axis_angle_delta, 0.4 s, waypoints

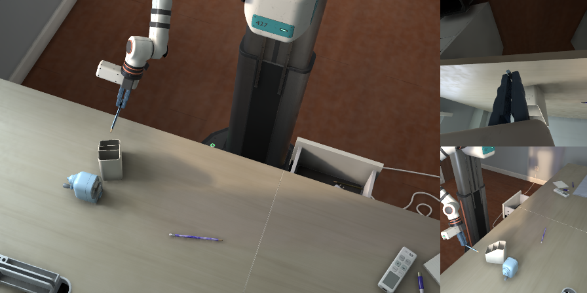R 234 -414 59, 41 -14 -90, -11 97 -20, 6. Camera 1308 163 1689, -53 -12 -84, -32 94 7

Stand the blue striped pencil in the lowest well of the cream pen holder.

position: 0.3 2.2 1.6; rotation: -0.65 0.29 0.70 25.4; gripper: 0.0
